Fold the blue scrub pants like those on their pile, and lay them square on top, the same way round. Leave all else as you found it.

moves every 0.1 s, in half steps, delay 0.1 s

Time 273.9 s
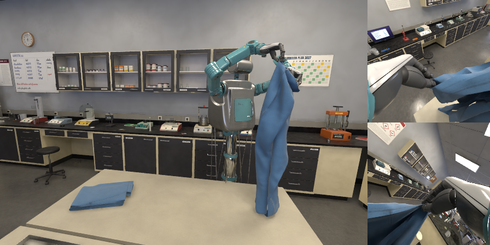C510 R635454492526583450542444429000t514537625i521547625m502547625e549466529 L675483526472585456409491542000t515461626i523449626m506448626e715466605

R494494489500494500500 L504460502497510467500
R495494491500494500500 L506462501498508468500
R495496494502494499500 L503462500500508467500e479462506
R494496492500494497500 L503462500500508467500
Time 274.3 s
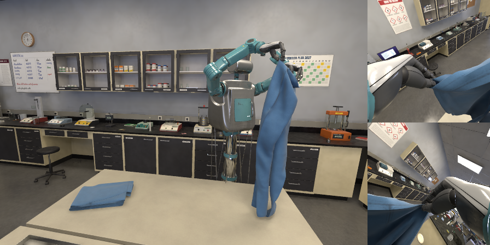C510 R634453490528583451545444430000t514537625i521547625m502547625e548467529 L677476526487589456412510547000t515460626i523449626m506448626e713461606

R494496492499494498500 L501462502498508468500
R495496494500494500500 L500464500498508471500
R498496494500494500500 L500464500498508471500
R498496494500494500500 L502466499499508470500
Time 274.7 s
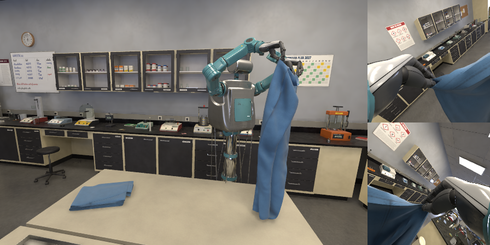C510 R633453488531583453548444433000t514537625i521547625m502547625e546468529 L678468526507589455421532552000t515460626i523449626m506448626e708453607

R498496497 L500468500499508473500
R496498498502496499500 L498470501497508474500
R498498497500496497500 L498472501497508474500
R498498497499494498500 L500472500499506476500
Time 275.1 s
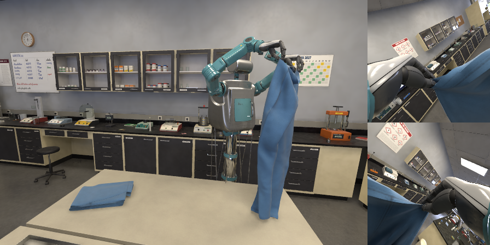C510 R633452488533583455550444434000t514537625i521547625m502547625e546469529 L679462525520586454431546555000t515460626i523449626m506448626e706450608

R498496497 L500472500500506477500
R498498497500496500500 L500474500500506477500
R500498500502496499500 L498476501498506478500
R498498501500496500500 L498478501498504481500
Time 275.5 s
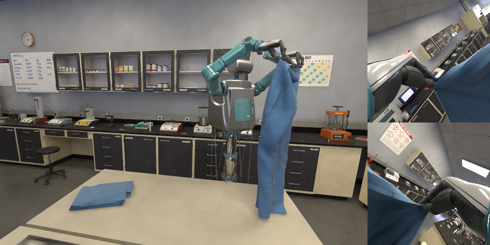C510 R632452487535583456551444435000t514537625i521547625m502547626e544470529 L679456525534581452443558558000t515460626i523449626m506448626e704446610

R498498501500496500500 L498480501499504483500e490484510
L498482501500504484500
L498488501500504490500
R500498500
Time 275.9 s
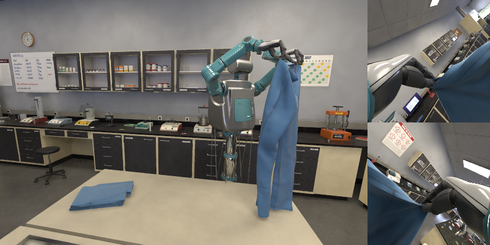C510 R632452487536583457553444436000t514537625i521547625m502547626e544470529 L679452525541577451451564560000t515460626i523449626m506448627e702444611

hold
hold
hold
hold
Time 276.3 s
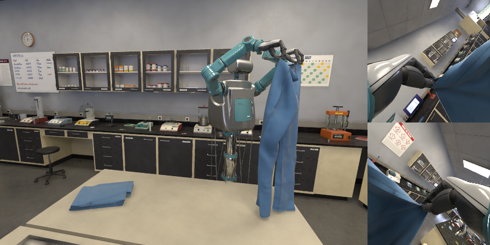C510 R632452487536583457553444436000t514537625i521547625m502547626e544470529 L679452525541577451452564560000t515460626i523449626m506448627e702444611

hold
hold
hold
hold
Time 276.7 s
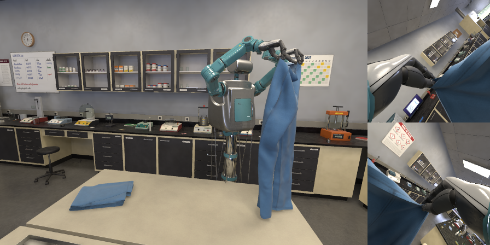C510 R632452487536583457553444436000t514537625i521547625m502547626e544470529 L679452525541577451452564560000t515460626i523449626m506448627e702444611

hold
hold
hold
hold
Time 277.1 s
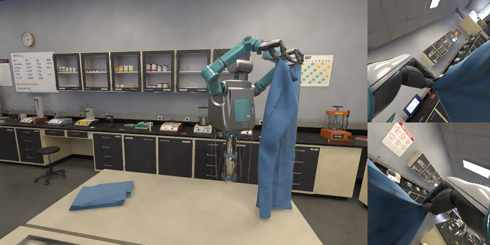C510 R632452487536583457553444436000t514537625i521547625m502547626e544470529 L679452525541577451452564560000t515460626i523449626m506448627e702444611

hold
hold
hold
hold
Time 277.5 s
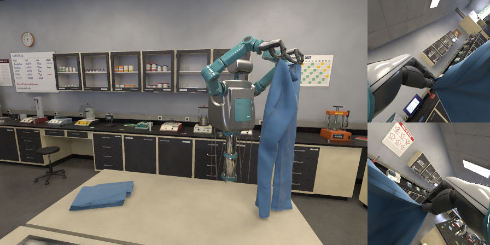C510 R632452487536583457553444436000t514537625i521547625m502547626e544470529 L679452525541577451452564560000t515460626i523449626m506448627e702444611

hold
hold
hold
hold
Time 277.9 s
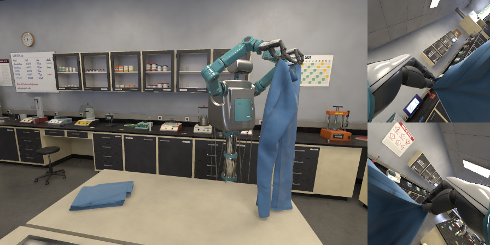C510 R632452487536583457553444436000t514537625i521547625m502547626e544470529 L679452525541577451452564560000t515460626i523449626m506448627e702444611

hold
hold
hold
hold
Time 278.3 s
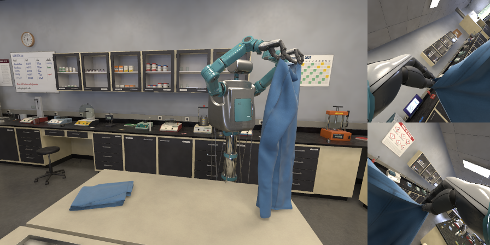C510 R632452487536583457553444436000t514537625i521547625m502547626e544470529 L679452525541577451452564560000t515460626i523449626m506448627e702444611

hold
hold
hold
hold
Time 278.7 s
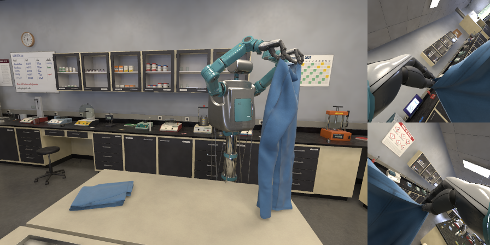C510 R632452487536583457553444436000t514537625i521547625m502547626e544470529 L679452525541577451452564560000t515460626i523449626m506448627e702444611

hold
hold
hold
hold
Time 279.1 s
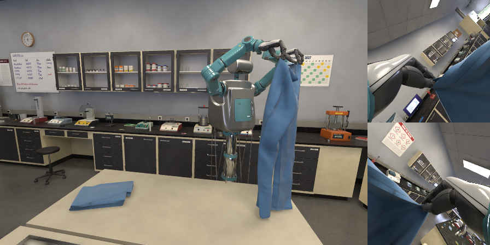C510 R632452487536583457553444436000t514537625i521547625m502547626e544470529 L679452525541577451452564560000t515460626i523449626m506448626e702444611

hold
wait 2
R496504501503500498500 L497498500
R494512499506498495500 L496498498
R492518499507498492500 L495498497
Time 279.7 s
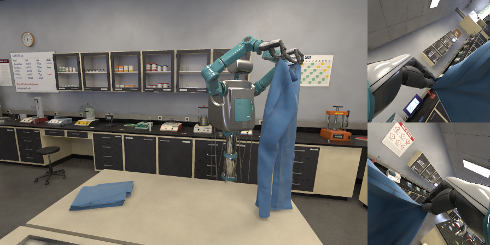C510 R632453487537583458552444436000t514537625i521547625m502547626e543471529 L679452525541577451452564560000t515460626i523449626m506448626e702444611

R490520497507500492500 L495498497500502500500
R492522499509500493500 L493498498
R492524499511498491500 L493498498500502500500
R492526499511498489500 L495498497500502500500
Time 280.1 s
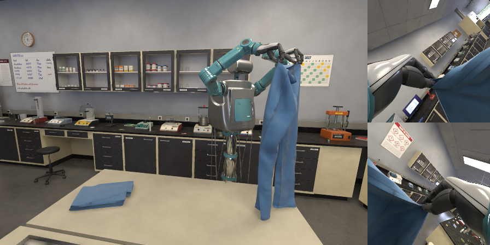C510 R631458487542583463549445433000t514537625i521547625m502547626e540475529 L678452524540577450452564560000t515460626i523449626m506448626e701444610

R490528500511500489500 L493496495500502500500
R491530502514500489500 L491496495500502500500
R492532499516498488500 L491496495500504500500
R493534501514498486500e473518508 L492498496
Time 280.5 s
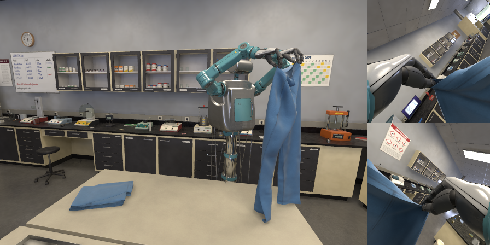C510 R629464487549582471545448428000t514537625i521547625m502547626e535480530 L676451523539577450453564561000t515460626i523450626m506448626e700444610

R494534502514498486500 L492496496
R494536505516498488500 L491496495499504498500
R495536504517498486500 L489496493
R495536504516500485500 L491496492500504500500
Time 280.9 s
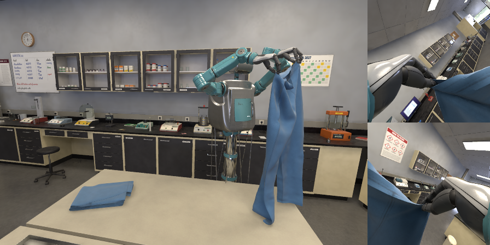C510 R628471488557580481541452423000t513537625i521547625m502547626e530484532 L674451522539577449455564562000t515460626i523450626m506448626e699444609

R498538504516500485500 L489496493
R499538506516498485500 L491496495498502501500
R501538507518498484500 L491496495498504501500
R502538509518498484500 L489494493500504500500
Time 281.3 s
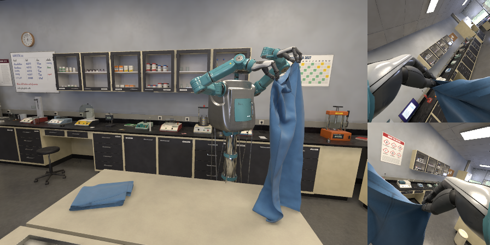C510 R628479489566574490537457418000t513537625i521547625m502547626e525489534 L672451520537577448455564563000t515460626i523450626m506448626e698444608

R503538510519498485500 L489496493
R505536509519498485500 L489496493500504500500
R506534511518498484500 L489496493
R510534513518498484500 L491494495500504500500
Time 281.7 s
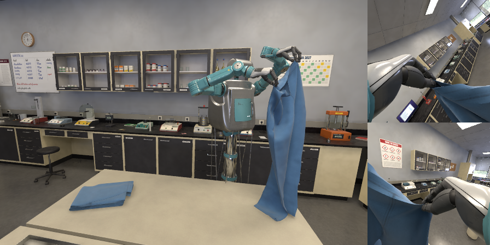C510 R629486491575566501533464413000t513537625i521547625m502547626e522493536 L670450518536577447457564564000t515460626i523450626m506448626e696445607

R510534510516498485500 L491496495
R510532510516498485500 L489496493499504498500
R511530511517500486500 L489496493
R513528513517500486500 L491496492500502500500
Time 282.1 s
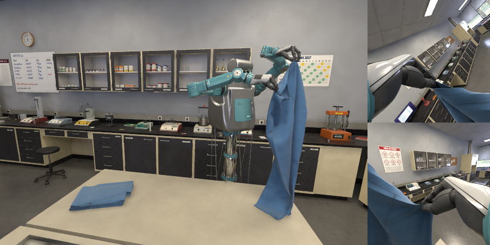C510 R632492494581558508531470410000t513537625i521547625m502547626e521496537 L668450517535577446459564565000t515460626i523450626m506448626e695445606

R514528512516498485500 L491496495500502500500
R514526512516498485500 L491496495500504500500
R514524512516498485500 L491496495
R514520512514500486500 L491496495
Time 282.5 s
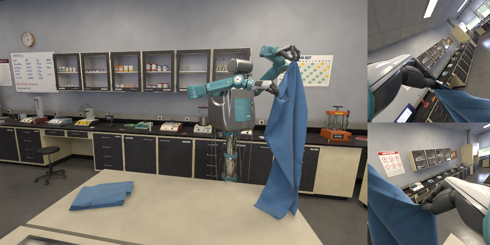C510 R635498496587548516529478407000t513537625i521547624m502547626e520499538 L666449515534577446460564566000t515460626i523450626m506448626e694445605

R515520509514500489500 L491496495500502500500
R516518510514498489500 L492496493500504500500
R516516510513498487500e508508497 L493496495
R514514512511500489500 L493496498498502501500
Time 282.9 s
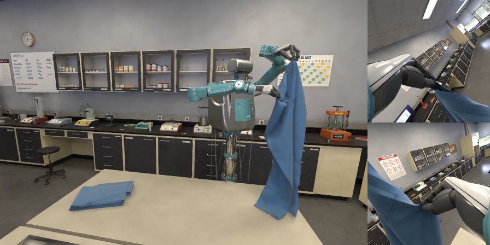C510 R639502499591536521528486405000t513537625i521547624m502547626e522502537 L664449514533577445461564567000t515460626i523450626m506448626e692445604

R513512510511500491500 L493496498
R512512509511498491500 L493496498500502500500
R512510506508498491500 L495498497
R509508505507500492500 L495498497500502500500
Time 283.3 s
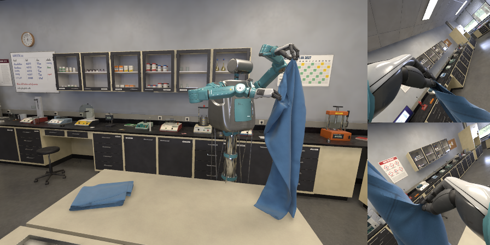C510 R641504501593529524528491404000t513537625i521547624m502547626e523504537 L663448513532577445462564567000t515460626i523450626m506448626e692445604

R509506505506500495500 L496498498
R507502505505500496500 L497496500500502500500
Le499494506
hold
